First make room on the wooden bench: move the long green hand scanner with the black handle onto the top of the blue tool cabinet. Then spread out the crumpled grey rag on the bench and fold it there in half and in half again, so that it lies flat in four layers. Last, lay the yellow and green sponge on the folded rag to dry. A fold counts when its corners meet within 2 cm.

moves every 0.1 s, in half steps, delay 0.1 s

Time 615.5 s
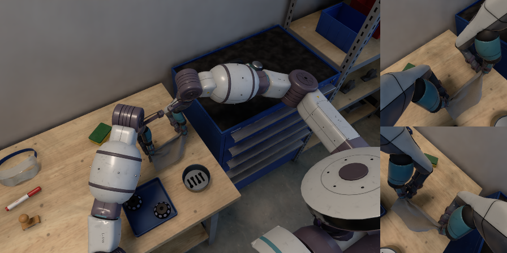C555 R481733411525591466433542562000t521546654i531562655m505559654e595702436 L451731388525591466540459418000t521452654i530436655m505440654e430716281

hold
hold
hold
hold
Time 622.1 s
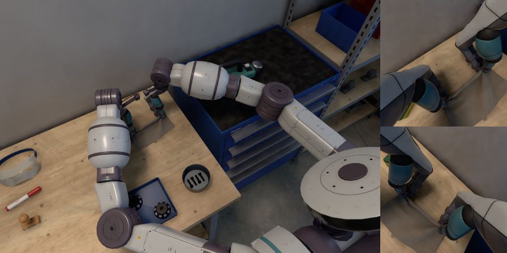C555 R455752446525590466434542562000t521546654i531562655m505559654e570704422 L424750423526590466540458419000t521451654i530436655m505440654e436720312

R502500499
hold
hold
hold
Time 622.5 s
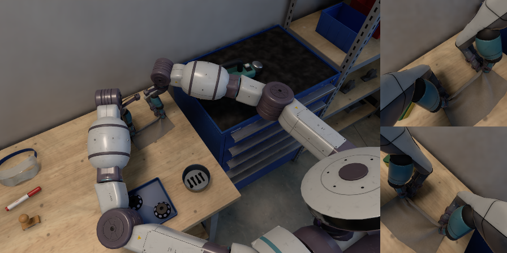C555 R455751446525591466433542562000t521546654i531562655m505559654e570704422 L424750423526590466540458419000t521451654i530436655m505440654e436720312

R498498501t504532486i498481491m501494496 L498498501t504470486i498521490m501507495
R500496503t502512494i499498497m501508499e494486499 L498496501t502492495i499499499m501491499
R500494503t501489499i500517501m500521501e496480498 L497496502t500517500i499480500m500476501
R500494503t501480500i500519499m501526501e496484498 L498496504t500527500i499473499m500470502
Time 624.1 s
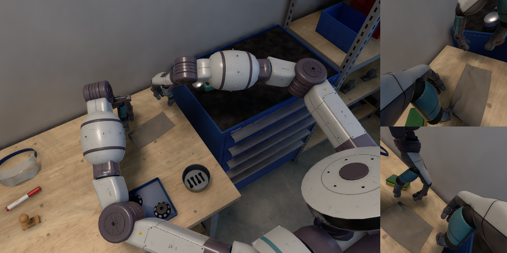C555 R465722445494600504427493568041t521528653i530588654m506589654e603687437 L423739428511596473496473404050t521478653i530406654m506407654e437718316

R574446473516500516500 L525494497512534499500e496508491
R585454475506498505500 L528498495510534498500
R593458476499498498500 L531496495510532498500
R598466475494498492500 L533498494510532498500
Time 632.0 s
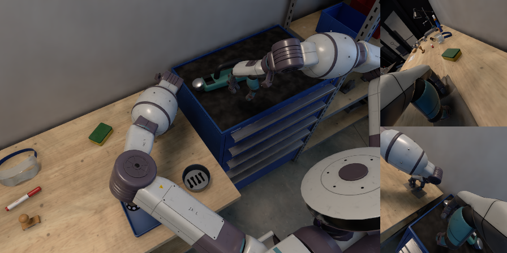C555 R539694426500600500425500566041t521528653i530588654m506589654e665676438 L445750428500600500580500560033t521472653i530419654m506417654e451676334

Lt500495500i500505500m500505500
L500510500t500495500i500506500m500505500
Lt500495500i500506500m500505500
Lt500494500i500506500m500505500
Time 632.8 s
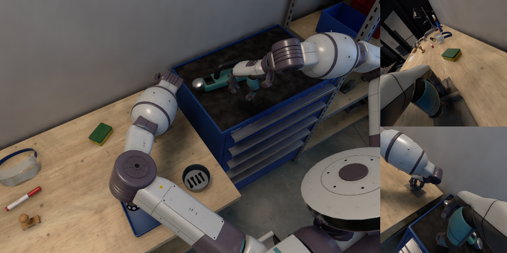C555 R539694426500600500425500566041t521528653i530588654m506589654e665676438 L445750428500600500580500560010t521461654i529432655m506429655e451676334

Lt500493500i500507499m500505500
L500510500t500493500i500506499m500505500
Lt500493500m500505500
Lt500498499m500506500
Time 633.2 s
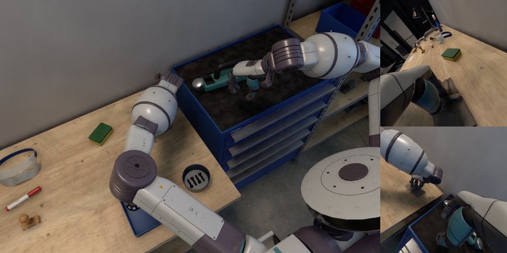C555 R539694426500600500425500566041t521528653i530588654m506589654e665676438 L445750428500600500580499559000t521456655i530436655m505435655e451676334

Lt501487496i500509497m501503498
Lt502474491i499517493m501507496
L498502501500500500500t504462484i498524489m501509494
Lt504461483i498525488
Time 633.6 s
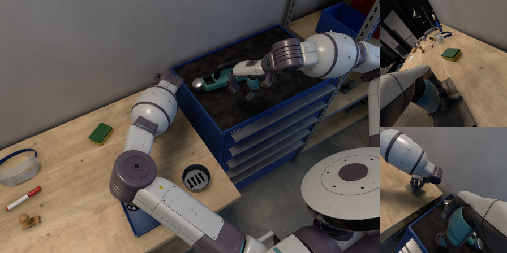C555 R539694426500600500425500566041t521528653i530588654m506589654e665676438 L445750428501600501580499560000t521455654i530437655m506440653e451676334

L500504500498500501500
hold
L500502500
L503492500502500496500
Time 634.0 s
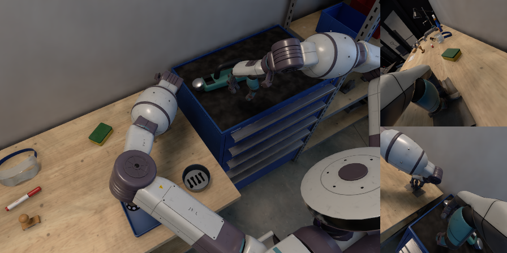C555 R539694426500600500425500566041t521528653i530588654m506589654e665676438 L445750428500600500580500560000t521454654i531437655m506440653e451676334

L508478504508500490500
L512462511513500481500
L520454515519500475500
L523456518522500472500
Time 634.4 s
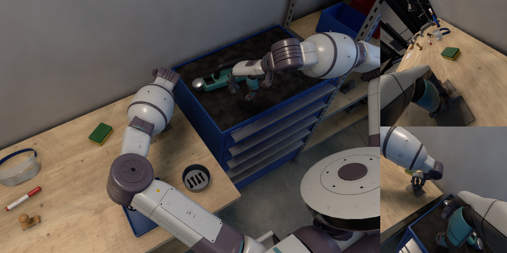C555 R539694426500600500425500566041t521528653i530588654m506589654e665676438 L449743431513599509579484559000t521454654i531437655m506440653e449675330

L523466518521500471500e484502470
L524474520523500469500e484504470
L527474520523500469500
L527476518521500471500t505463484
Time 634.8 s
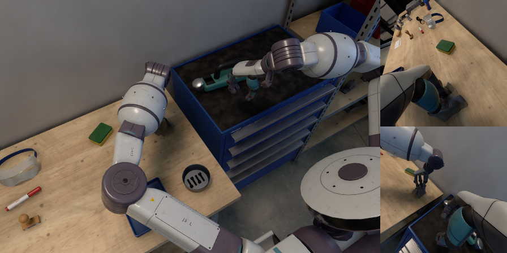C555 R539695426500600500425500566041t521528653i530588654m506589654e665676438 L455736435533591524573459554000t521454654i531437655m506440653e445676324

L525478519522500472500
L522482517518500477500
L515488511512500482500
L509494506506500488500
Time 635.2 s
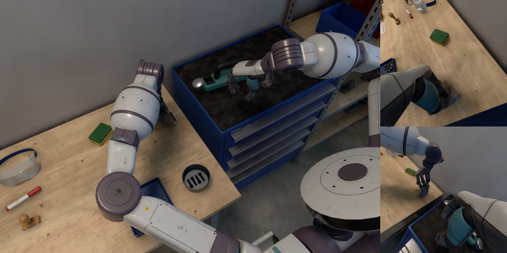C555 R539694426500600500425500566041t521528653i530588654m506589654e665676438 L460732439548581535565441548000t521454654i531437655m506440653e443680320

L502496503504500495500
hold
hold
hold
hold
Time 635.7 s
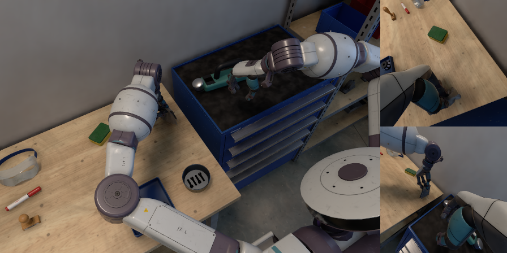C555 R539694426500600500425500566041t521528653i530588654m506589654e665676438 L461731440550579536563439547000t521454654i531437655m506439653e442680320

L500502500
L500504500
hold
hold
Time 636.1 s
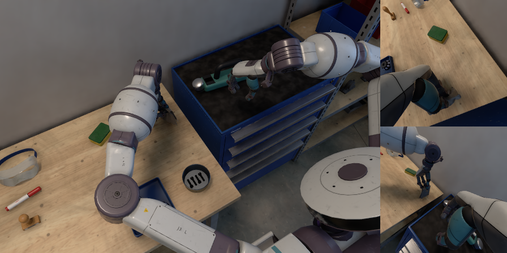C555 R539695426500600500425500566041t521528653i530588654m506589654e665676438 L461731440550579536563438547000t520454654i531437655m506439653e442681320

hold
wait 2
L485510486
L468520471e486504470
L455524463
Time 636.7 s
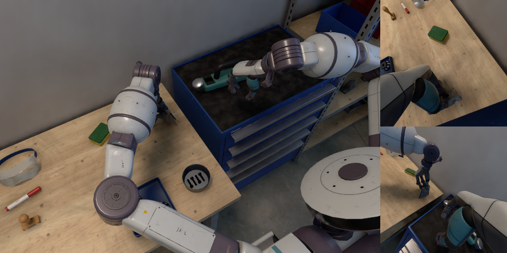C555 R539695426500600500425500566041t521528653i530588654m506589654e665676438 L457734437549579536563439547000t520454654i531438655m506439653e441681316

R499500498 L453524465
L453528465
L453528465
L453526465
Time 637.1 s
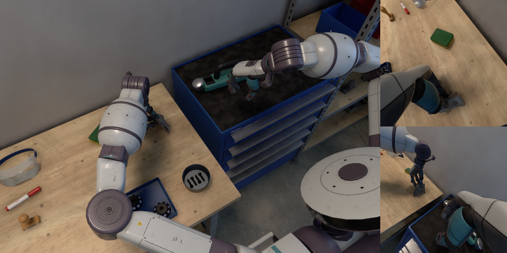C555 R539695426500600500425500566041t521528653i530588654m506589654e665676438 L447739429550579536563438547000t520454654i531438655m506439653e437685308

L452526463e488508462
L453526465e489508464
L458524468
L463522472
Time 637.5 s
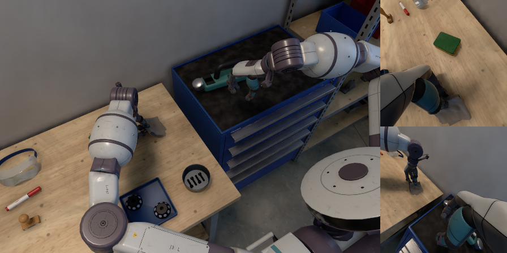C555 R539694426500600500425500566041t521528653i530588654m506589654e665676438 L437745422550579537563438547000t520454654i531438655m506439653e434688300

L468520476
L469518477
L473514480
L485508489
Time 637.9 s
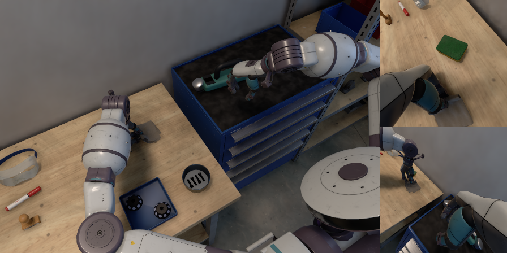C555 R539695426500600500425500566041t521528653i530588654m506589654e665676438 L431749417550579537563438547000t520454654i531438655m506439653e433691296

L495504496
hold
hold
L504484502496502508500
L508468504489502515500
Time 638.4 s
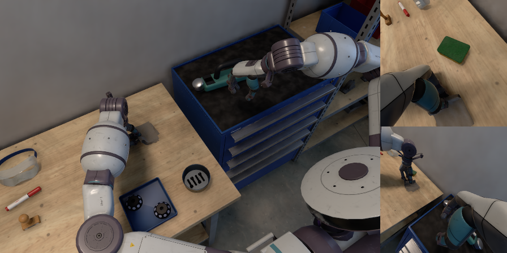C555 R539695426500600500425500566041t521528653i530588654m506589654e665676438 L430749416549579536564439547000t520454654i531438655m506439653e433690296

L514450510483504522500e518454539
L517442510481506528500e523444550
L516438508480514531500e524446544
L516442506482524530500e522454538
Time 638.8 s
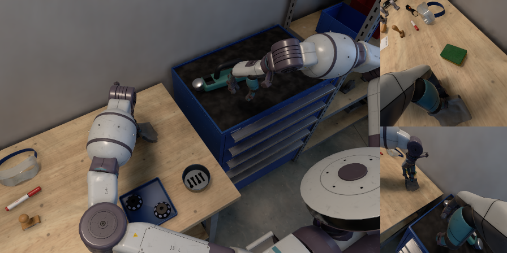C555 R539695426500600500425500566041t521528653i530588654m506589654e665676438 L432739417535590525575457550000t520454654i531438655m506439653e437680304

L515446504483536532500e520456525
L514448502486546532500e517456510
L514460500490552527500
L514476495495556521500
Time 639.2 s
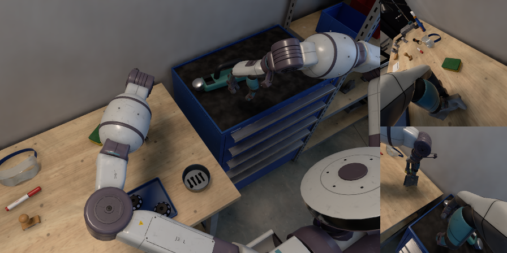C555 R539695426500600500425500566041t521528653i530588654m506589654e665676438 L434728417518598506594481529000t520454654i531438655m506439653e440672307

L507490493499560513500
L503496493503562508500
L504498495503562505500e477534443
L505498494503562505500
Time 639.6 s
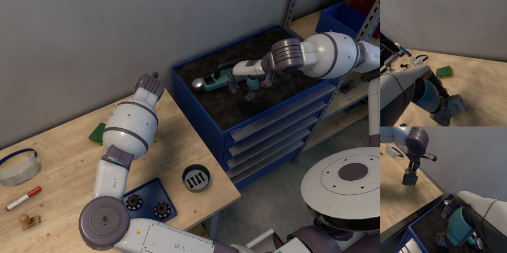C555 R539695426500600500425500566041t521528653i530588654m506589654e665676438 L435725416509600499598491485000t520453654i531438655m506439653e437675297

L505500494505562507500
L506498491506562505500
L506500491505562504500e487524440
L504502492505560504500e490522444
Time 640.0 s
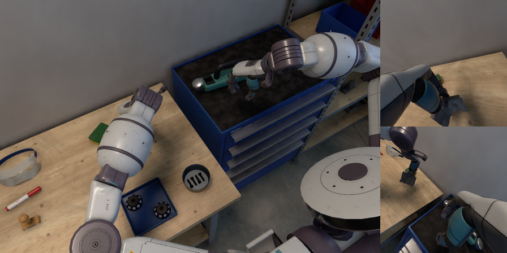C555 R539695426500600500425500566041t521528653i530588654m506589654e665676438 L437725414503600498581497441000t520453654i531438655m506439653e433681285

L504500492505562504500e491524445
L503502490506562501500
L501502492508562497500
L499502491509562496500
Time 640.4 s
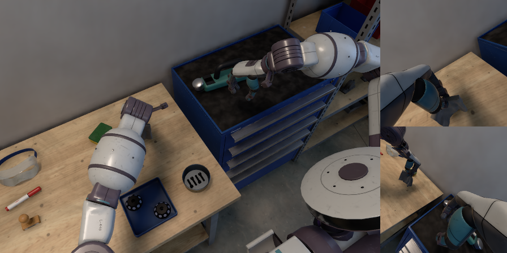C555 R539695426500600500425500566041t521528653i530588654m506589654e665676438 L437725412499600500546501411000t520453654i531437655m506439653e431686275

L499500491509562496500
L500500490508560497500e497524478
L500502490508560497500e498520490
L500502493509562496500e497520500
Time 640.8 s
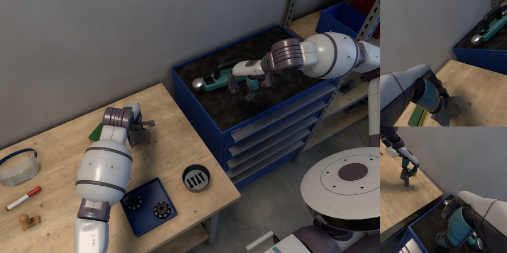C555 R539695426500600500425500566041t521528653i530588654m506589654e665676438 L438725411501600505501505400000t520453654i531437655m506439653e431692270

L498504494507562495500
L497504492507562495500
L498504494507562495500
L495506493507560495500
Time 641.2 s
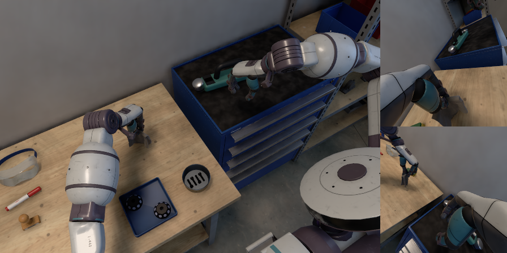C555 R539695426500600500425500566041t521528653i530588654m506589654e665676438 L438726409505599510456511411000t520453654i531437655m506439653e430697274

L490516490505554494500e499516537
L483526483506546491500e500516527
L480524482506536491500
L478524483504526492500
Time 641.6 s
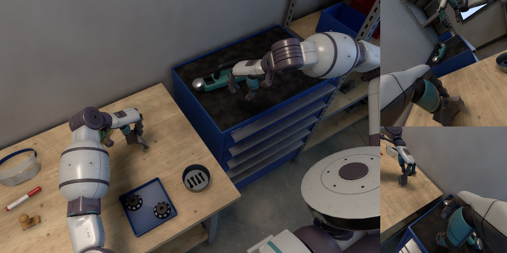C555 R539694426500600500425500566041t521528653i530588654m506589654e665675438 L436730406513598512426518435000t520453654i531437655m506439653e430701279

L476522483501514494500
L472522478
L468520476
L468518476
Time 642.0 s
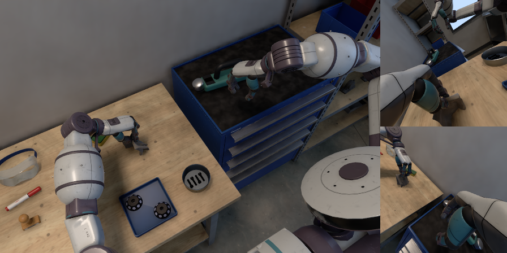C555 R539695426500600500425500566041t521528653i530588654m506589654e665675438 L430734402517598512421521442000t520453654i531437655m506439653e429704279

L469518477
L475516481
L485510489
hold
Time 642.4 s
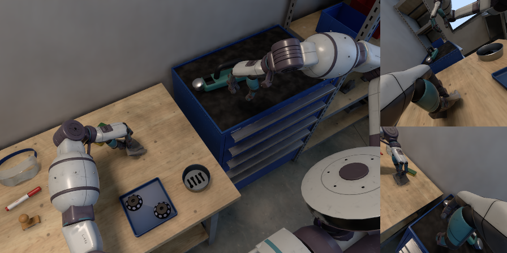C555 R539695426500600500425500566041t521528653i530588654m506589654e665675438 L424738398517598512422521442000t520453654i531437655m506439653e429706277

hold
hold
hold
R477506499500502503500t500497500i500503500m500502500 L500500500500502500500
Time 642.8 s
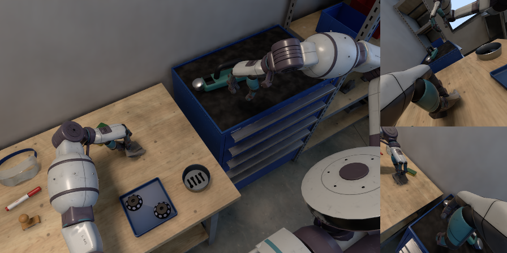C555 R539695426500600500425500566041t521528653i530588654m506589654e665675438 L424738398517598512422521442000t520453654i531437655m506439653e429705277

R454512498497504507500t500494500i500506500m500506500
R430522498495506511500t500491500i500509500m500509500 L498502501502500499500
R414526499496508512500t500489500i500510500m500511500 L497502500502500496500
R406530495496510515500t500489500i500511500m500511500 L497500500502500496500e501496494
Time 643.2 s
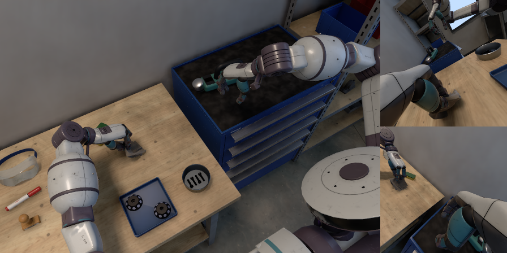C555 R525699426494600498428497569058t521519653i530597654m506598654e654677441 L424738398518597513421522442000t520453654i531437655m506439653e429706277

R403530495496510515500t500488500i500511500m500511500
R404528496496510515500t500492500e431516507 L499498498503500498500
R403528495497510517500e432514504
R403530495497510517500e431518502 L499502498502500496500
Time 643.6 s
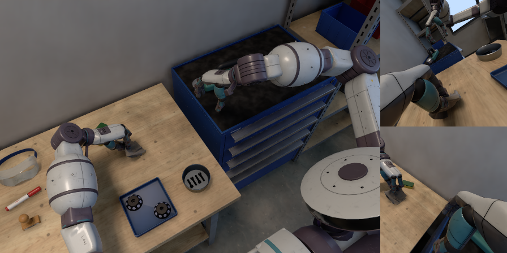C555 R503705424483598495434492574079t521508653i530608654m506608654e638681442 L424738398520597514422524443000t520453654i531437655m506439653e429706276

R403528495495510518500e428518499 L499500498502500496500
R404534496494510516500e428528499 L499502498502500496500
R406536498497510517500 L498498501502500496500
R408542498499510516500 L498500501502500496500
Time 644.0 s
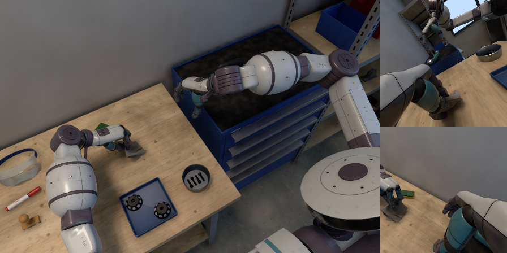C555 R482712423472596493440488579080t521508653i530608654m506608654e622686442 L424738398523596516423528443000t520453654i531437655m506439653e429706276

R408546498498510514500 L499502498503500498500
R411550499499508513500 L499500498503500498500
R414554499499508513500 L499500498502500496500
R415556501499508513500 L500500500502500496500
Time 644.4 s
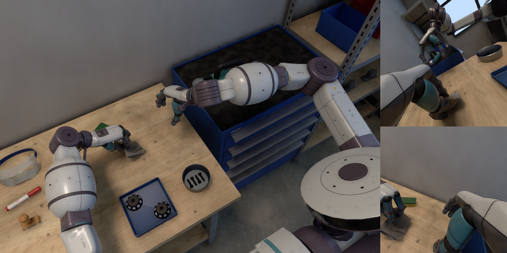C555 R462722423464593493446485583080t521508653i530608654m506608654e607693439 L424738397525595518423531444000t520453654i531437655m506439653e429707275

R413558502499508513500
R415558501501510512500 L500500500503500498500
R417556500501510512500 L499500498
R420554500500508510500 L499500498500500497500
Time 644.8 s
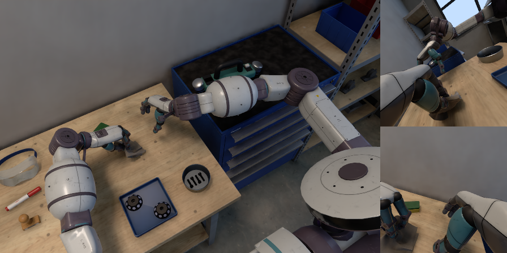C555 R443734423457590495453482586080t521508653i530608654m506608654e592702435 L424738397526594520424533444000t520453654i531437655m506439653e429708274

R425552501498508511500 L500500500500500497500
R442538501500506510500
R461526500500504507500
R481512501
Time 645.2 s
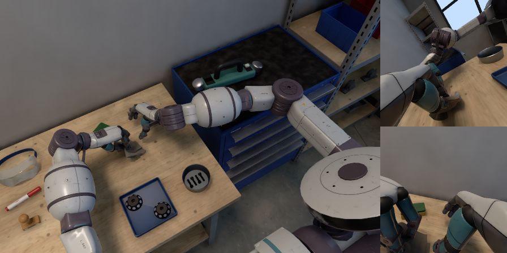C555 R430743423452587496457481588080t521508653i530608654m506608654e581709430 L423738397527594520424534444000t520453654i531437655m506439653e429708275

hold
hold
hold
hold
L500500500
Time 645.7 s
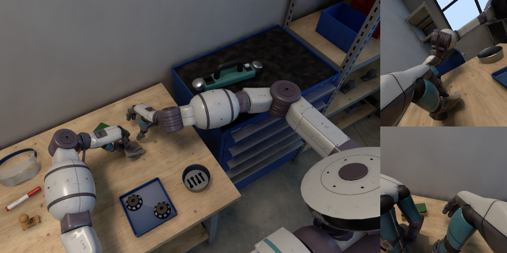C555 R430743423451587496458480589080t521508653i530608654m506608654e581709429 L423738397527594520424534444000t520453654i531437655m506439653e429708274

hold
L500498500
hold
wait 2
R488510494 L500502500
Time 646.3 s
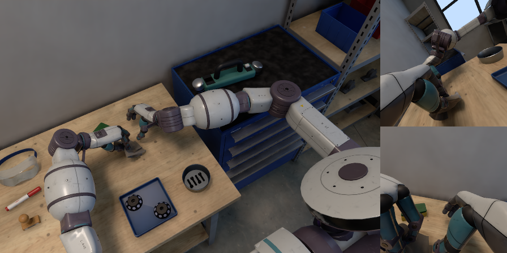C555 R430743423451587496458480589080t521508653i530608654m506608654e581709429 L423738397527594520424534444000t520453654i531437655m506439653e429708275

R479522488 L501504502
R478526486 L500506500
R484522492 L500506500
R491520494 L503504500
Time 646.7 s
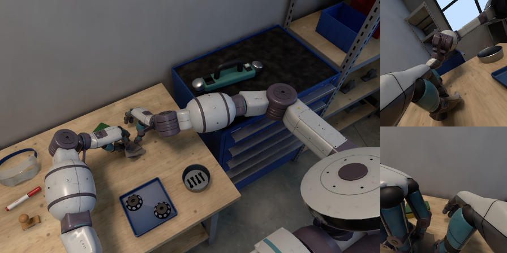C555 R426748421451587496458480588080t521508653i530608654m506608654e577712427 L424739397527594520424534444000t520453654i531437655m506439653e429708275

R495518496 L503504500
R499512498
hold
hold
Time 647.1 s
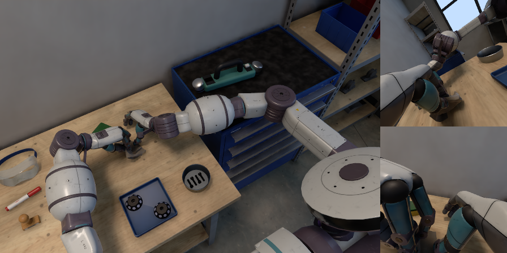C555 R425750421451587495458481589079t522509653i530608654m506608654e576713427 L424739397527594520424534444000t520453654i531437655m506439653e429709274

Rt499498500
R497508500
hold
L498502501
Rt499498500
hold
Rt499497500
hold
R501508502 L503496505
R505508504 L510490510
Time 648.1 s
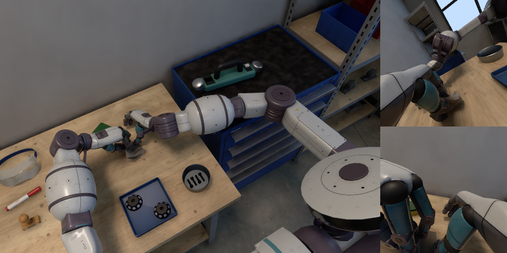C555 R425750421451587495458481589080t522508653i530608654m506608654e577713427 L424739398527594520424534444000t520453654i531437655m506439653e429709275

R511508509t498497500 L518488515
R519506513t496497500 L524492517
R525506519 L528496522e500492510
R529506524t494498500 L533498526
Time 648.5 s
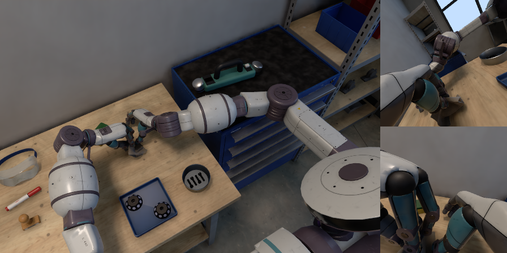C555 R429750423451587495458481589081t524506653i530608654m506608654e580713429 L429737401527594520424534444000t520453654i531437655m506439653e429708277

R535506529t493499500 L537498528
R539506531 L538500530500500503500
R542508532t493500500 L539502531
R543508533t493501500 L538500530498500504500e501492519
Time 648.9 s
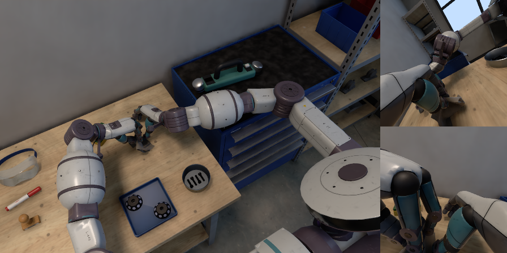C555 R437750429451587495458481589082t523506654i530608654m506608654e588713433 L438737407526595519424532444000t520453654i531437655m506439653e429707280

R544508535t492501499 L534504527496500505500e501486519
R544508535t492501499e549496521 L532506524496500505500
R543508533 L529512524495500506500
R540508533t492500499 L527516520494500509500
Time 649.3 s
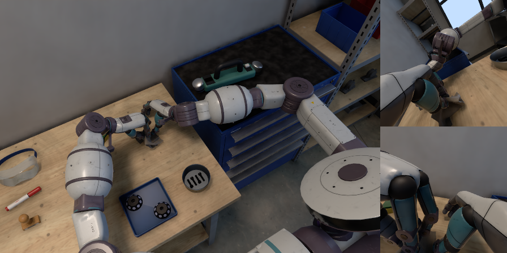C555 R446749436451587495458481589080t521508653i530608654m506608654e598712438 L444738413522596516423527443000t520453654i531437655m506439653e430705284

R539508531 L525524519492500510500
R538508530 L524522520491500511500
R534508527 L525522522490500514500
R531508527t495499500 L525522519490500514500
